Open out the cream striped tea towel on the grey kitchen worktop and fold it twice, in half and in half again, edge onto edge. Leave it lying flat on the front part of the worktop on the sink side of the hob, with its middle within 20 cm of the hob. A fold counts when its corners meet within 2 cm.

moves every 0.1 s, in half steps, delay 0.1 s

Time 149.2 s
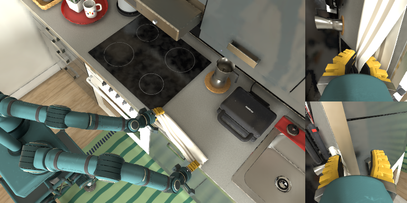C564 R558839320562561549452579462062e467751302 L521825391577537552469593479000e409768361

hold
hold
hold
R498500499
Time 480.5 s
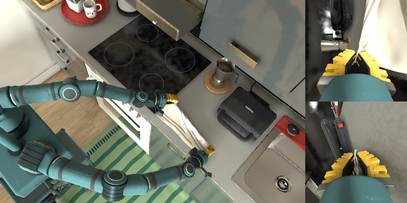C564 R580825339573538557470593477001e470773290 L540821406593534513466594496000e413783403

hold
hold
hold
hold
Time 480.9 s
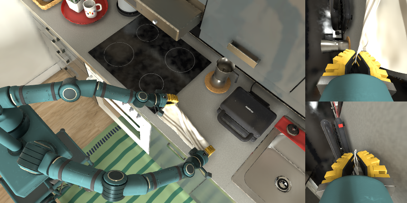C564 R580825339573538557470593477001e470773290 L540821406593534513466594496000e413783403

hold
hold
hold
hold
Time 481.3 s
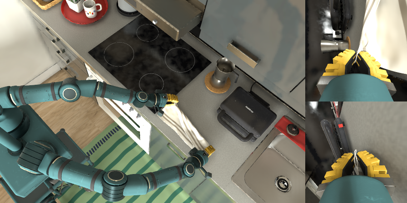C564 R580825339573538557470593477001e470773290 L540821406593534513466594496000e413783403

hold
hold
hold
hold
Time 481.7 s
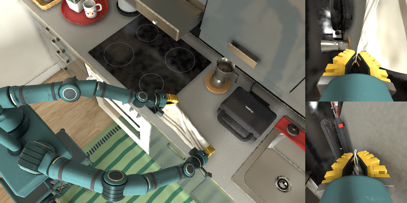C564 R580825339573538557470593477001e470773290 L540821406593534513466594496000e413783403

hold
hold
hold
hold
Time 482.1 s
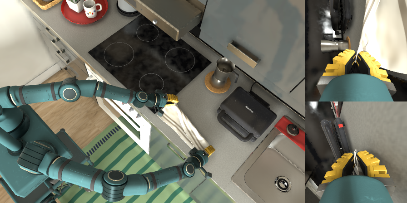C564 R580825339573538557470593477001e470773290 L540821406593534513466594496000e413783403

hold
L502500501
hold
hold
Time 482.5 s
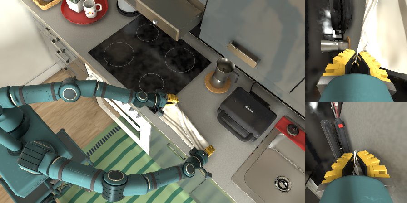C564 R580825339573538557470593477001e470773290 L540821407593534513466594496000e413783402

hold
hold
hold
hold
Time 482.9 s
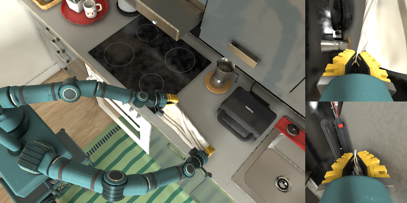C564 R580825339573538557470593477001e470773290 L540821406593534513466594496000e413784402

hold
hold
hold
hold
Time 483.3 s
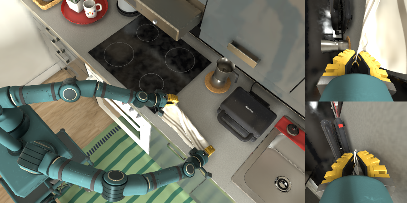C564 R580825339573538557470593477001e470773290 L540821406593534513466594496000e413784402

hold
hold
L498500499500498500500
L493500496499496502500
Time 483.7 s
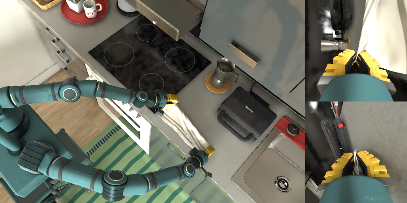C564 R580825339573538557470593477001e470773290 L540821407593534513466594496000e413784402

L489500492499492502500
L479500484499486502500
L469500474499480502500
L462498470499476502500
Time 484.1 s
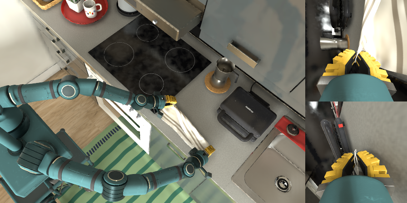C564 R581825339573538557470593477001e470773290 L537821404592535519465594492000e413779404

L460498469501476503500
L462502470500476504500
L467504473499476502500
L471508473499476502500
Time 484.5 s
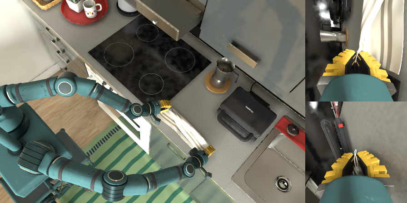C564 R580825339573538557470593477001e470773290 L529821398587537534466593486000e412771403

L474510477501476503500
L475510480501478503500
R500500500501500498512 L475512480500478500500
L476510478500478500500
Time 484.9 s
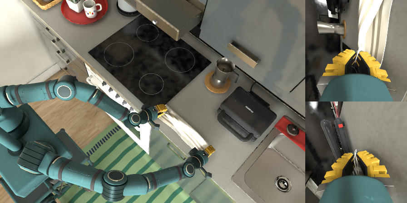C564 R580825339573538557470593477001e470773290 L524822393580538547468593481000e412770398

L476510478500478500500
L480506482500482500500
L485506490500488500500
L491504495500492500500
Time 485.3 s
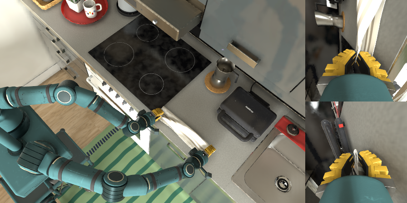C564 R580825339573537557471593478014e470774290 L519824389573537558471593477000e413771392

hold
L499500497
hold
hold
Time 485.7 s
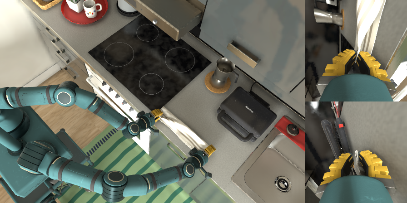C564 R580825339573537557471593478014e470774290 L518825389571537559471593476000e413772391

hold
hold
hold
hold
hold
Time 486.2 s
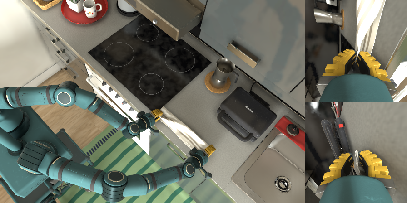C564 R580825339573537557471593478014e470774290 L518825389571537559471593476000e413772391

hold
hold
hold
hold
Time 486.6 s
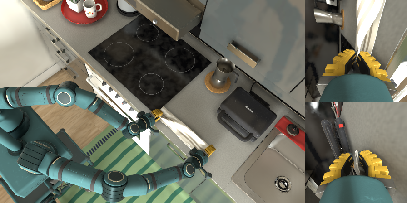C564 R580825339573537557471593478014e470774290 L518825389571537559471593476000e413772391

hold
hold
hold
hold
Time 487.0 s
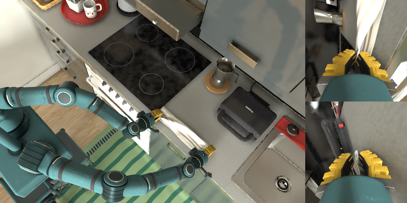C564 R580825339573537557471593478014e470774290 L518825389571537559471593476000e413772391

hold
hold
hold
hold
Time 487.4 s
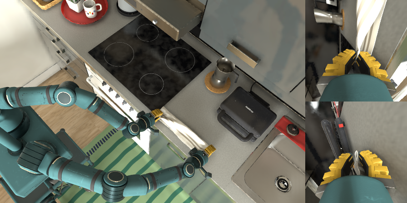C564 R580825339573537557471593478014e470774290 L518825389571537559471593476000e413772391

hold
hold
hold
hold
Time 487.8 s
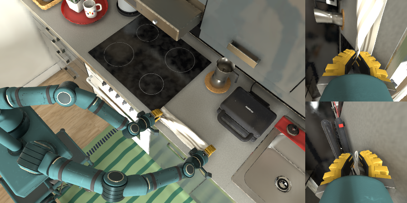C564 R580825339573537557471593478014e470774290 L518825389571537559471593476000e413772391

hold
hold
hold
hold
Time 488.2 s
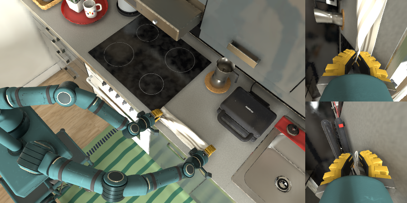C564 R580825339573537557471593478014e470774290 L518825389571537559471593476000e413772391

hold
hold
hold
hold
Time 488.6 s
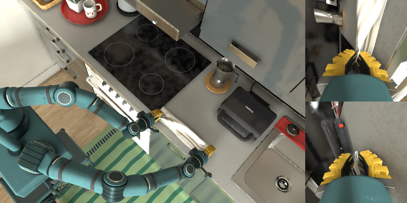C564 R580825339573537557471593478014e470774290 L518825389571537559471593476000e413772391

hold
hold
hold
hold
